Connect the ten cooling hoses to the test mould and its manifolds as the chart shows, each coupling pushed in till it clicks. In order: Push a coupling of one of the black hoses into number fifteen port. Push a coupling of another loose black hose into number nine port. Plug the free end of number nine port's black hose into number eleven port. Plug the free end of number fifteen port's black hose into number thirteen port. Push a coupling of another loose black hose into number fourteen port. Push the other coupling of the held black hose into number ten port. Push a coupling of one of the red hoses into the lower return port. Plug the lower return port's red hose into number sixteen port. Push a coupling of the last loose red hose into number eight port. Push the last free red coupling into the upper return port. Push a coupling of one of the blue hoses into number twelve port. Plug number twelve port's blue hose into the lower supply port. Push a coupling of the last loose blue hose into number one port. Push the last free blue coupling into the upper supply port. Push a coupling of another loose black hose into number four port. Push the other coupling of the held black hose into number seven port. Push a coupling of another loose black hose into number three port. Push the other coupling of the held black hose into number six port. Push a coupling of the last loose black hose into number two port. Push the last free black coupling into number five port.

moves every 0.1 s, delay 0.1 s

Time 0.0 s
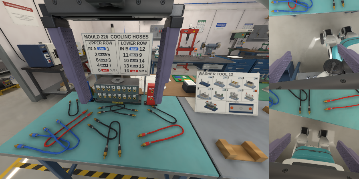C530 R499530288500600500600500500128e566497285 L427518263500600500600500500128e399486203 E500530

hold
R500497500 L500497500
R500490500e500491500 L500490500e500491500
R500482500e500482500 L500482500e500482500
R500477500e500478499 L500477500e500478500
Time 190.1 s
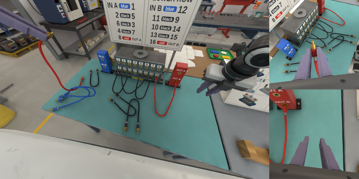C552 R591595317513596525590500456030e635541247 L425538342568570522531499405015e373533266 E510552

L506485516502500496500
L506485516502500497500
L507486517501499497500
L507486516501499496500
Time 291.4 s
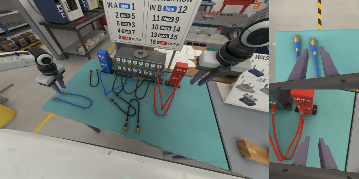C552 R580585324508596527596500472025e629538257 L384623342469595505517500599032e376534273 E510552

L495515501
L496515501
L497511500
L498507500
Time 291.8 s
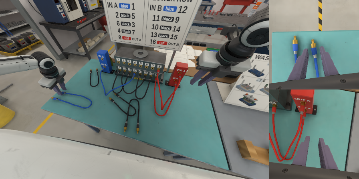C552 R580585324508596527596500472025e629538257 L382629342470595505516500599032e377536274 E510552

L498504500
L499503500
L499503500
L499503500
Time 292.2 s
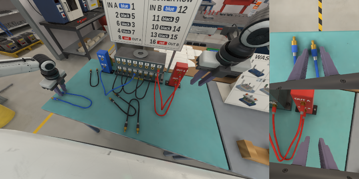C552 R580585324508596527596500472025e629538257 L381631342470595505516500599032e377536275 E510552

hold
hold
hold
L500501500500500500468
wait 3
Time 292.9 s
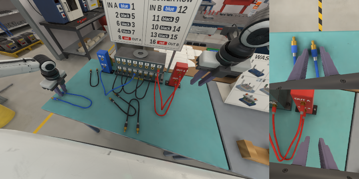C552 R580585324508596527596500472025e629538257 L381631342470595505516500599027e377536275 E510552

hold
hold
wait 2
L501498501500501500500
L502493501500502500500
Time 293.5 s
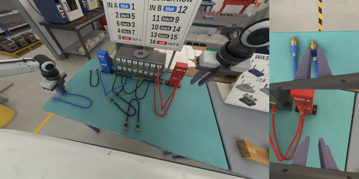C552 R580585324508596527596500472025e629538257 L381631342470595505516500599015e377536275 E510552

L506485503500503500500
L511480505500505500500
L515477507500508500500
L518477509500511500500
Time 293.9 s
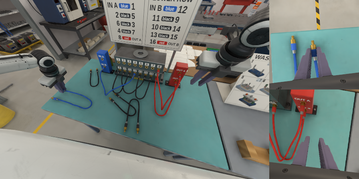C552 R580585324508596527596500471025e629538257 L385623344470595508524500597015e376535274 E510552

L521478512500513500500
L524480513499514500500
L526481514499515500500
L527481515500516500500
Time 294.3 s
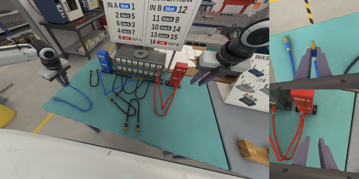C552 R580585324508596527596500471025e629538257 L395613350472595513545500590015e378532277 E510552

L526482515500516500500
L526482514500516500500
L527484512500516500500
L527486511501517500500
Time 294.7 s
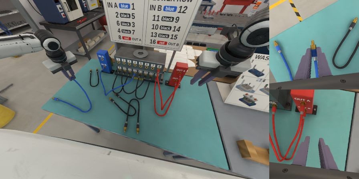C552 R580585324508596527596500472025e629538257 L407606356476595520565501576015e381530281 E510552

L528490509501518499500
L528492506500518499500
L529494506500518500500
L529494506500518500500
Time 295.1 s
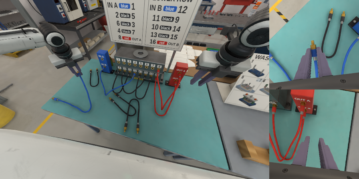C552 R580585324508596527596500472025e629538257 L420602359483595526583500555015e384528284 E510552

L529494506500518500500
L530493507500518500500
L530494506500517499500
L529494505500517499500e508494508
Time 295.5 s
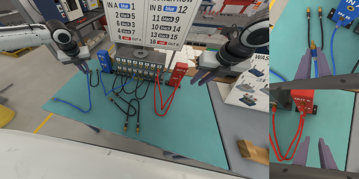C552 R580585324508596527596500471025e629538257 L433599362491595529595500531015e387527288 E510552

L529494504500517500500
L530495503500517500500
L532498501500517500500
L533500500500516499500
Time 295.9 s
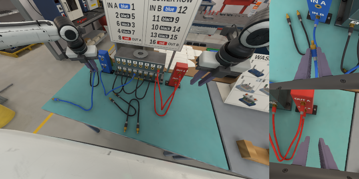C552 R580585324508596527596500472025e629538257 L446598363498595531600500505015e391526292 E510552

L534501500500515499500
L534501500500515500500e514497512
L534502503500513500500
L532502507500511500500
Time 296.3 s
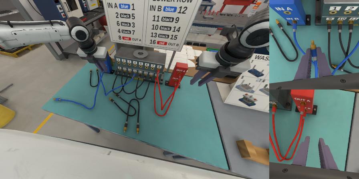C552 R580585324508596527596500471025e629538257 L461598363505595530598500482015e398525298 E510552

L528502513500509500500
L525501518501506499500
L519501521501503499500
L513501520500502500500
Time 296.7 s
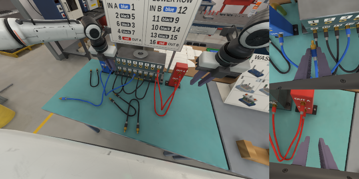C552 R580585324508596527596500471025e629538257 L472599371509595530596500473015e407526304 E510552

L508500515e515498507
L504500509
L502499505
hold
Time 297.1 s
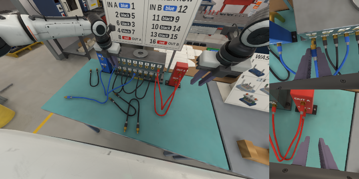C552 R580585324508596527596500471025e629537257 L474598375509595529596500472015e412525307 E510552

hold
hold
hold
L500500502
L500500504
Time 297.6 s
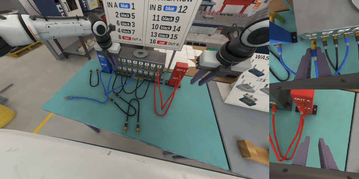C552 R580585324508596527596500472025e629537257 L474599375509595529596500472015e412525307 E510552

L501500504
L501500504
L501500503
L501500503
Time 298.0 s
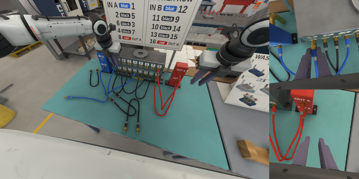C552 R580585324508596527596500472025e629537257 L475599377509595529596500472015e414526307 E510552

L501500503
hold
L500500502
L500500503
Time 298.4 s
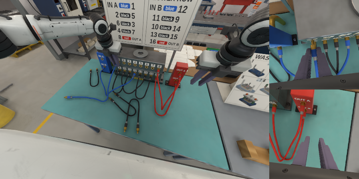C552 R580585324508596527596500472025e629537257 L475599378509595529596500472015e414526308 E510552

L501500502
L501499503501500501500
L500499504
L500499504
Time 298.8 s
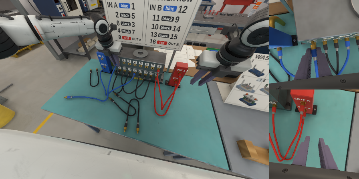C552 R580585324508596527596500472025e629537257 L475599379508595529596500472015e416526308 E510552

L500499504
L501499504
L501499505
L501499506
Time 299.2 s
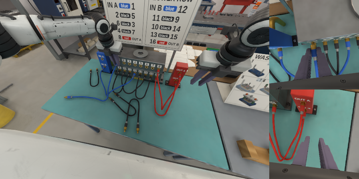C552 R580585324508596527596500472025e629537257 L476599380508595529596501472015e416526309 E510552

L501499505
L501499506
L501499507
L501499507
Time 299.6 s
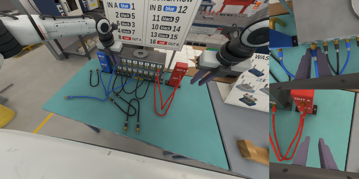C552 R580584324508596528596500472025e629538257 L476599380508596528596500472015e417526309 E510552

L502499508
hold
L502500509
L502500510
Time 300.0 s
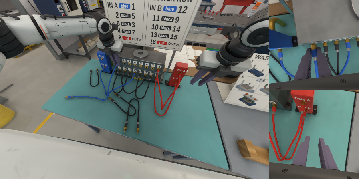C552 R580584324508596528596500472025e629538258 L476599381508596528596501472015e418527310 E510552

hold
L501500508
hold
hold
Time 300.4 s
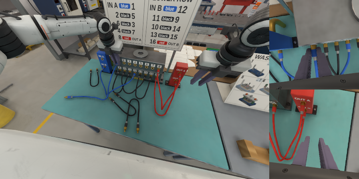C552 R580584324508596528596500472025e629538258 L476599382508596528596501472015e419527310 E510552

hold
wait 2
L500500504
L500500500
L499500499
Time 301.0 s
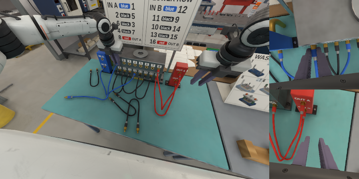C552 R580585324508596527596500472025e629537257 L476599381508595530596501472015e417527309 E510552

L499500498
hold
hold
hold
L499500499499500500515
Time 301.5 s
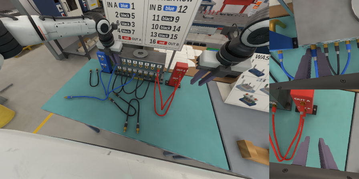C552 R580585324508596527596500472025e629537257 L476599381509595530596500472015e417527309 E510552

L500500500499500500510
hold
hold
hold
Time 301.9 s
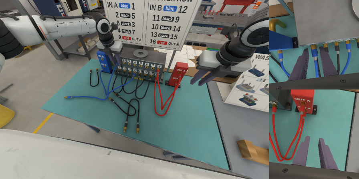C552 R580585324508596527596500472025e629537257 L476599381509595529596500472025e417527309 E510552

hold
hold
L499495499
L498490497
L496484493500499500500
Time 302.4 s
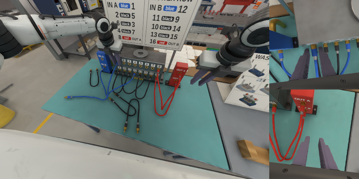C552 R580585324508596527596500472025e629537257 L476597381509595530596500472025e416526308 E510552

L494480489500497500500
L487480487500494500500e485486491
L479484484500491500500
L472490483500487500500
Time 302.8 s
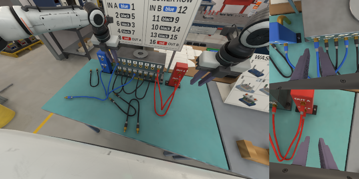C552 R580586324508596527596500472025e629538257 L470590375506595531598500480025e410522305 E510552

L468495482499485500500
L468498482499484500500
L469500481499483500500
L473504483500482500500
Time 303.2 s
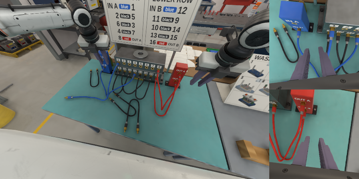C552 R580586324508596527596500472025e629538257 L456588367499595531600500504025e399521298 E510552

L476506486500482501500e489499490
L478508487499483501500
L479509488499483500505
L480510488500482500500
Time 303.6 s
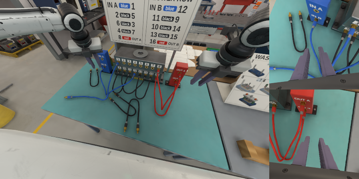C552 R580585324508596527596500472025e629538257 L446590361490595530595500531025e394521294 E510552

L479511488500482500500
L480510488499483500500
L480509488499483500500
L480509488500482500500e493501494
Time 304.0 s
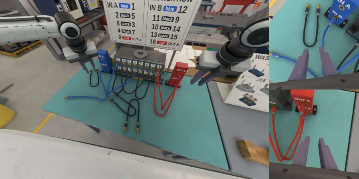C552 R580585324508596527596500472025e629538257 L437595356483595526583500555030e391523291 E510552

L480510487500482500500
L480510487500483500500
L479510487500483501500
L479509488500482501500
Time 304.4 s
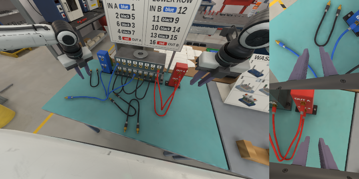C552 R580586324508596527596500472025e629538257 L428600350476595521565500576030e387526288 E510552

L480509487499482500500
L480509487499482500500
L480509487500483500504
L480510487500483500500
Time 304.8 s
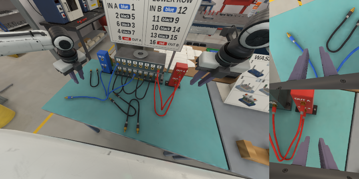C552 R580586324508596527596500472025e629538257 L419604345472595513542500591030e384528285 E510552

L480510487500482500500e494502492
L479509488500482500500
L480509488500483500500
L480510487500483500500
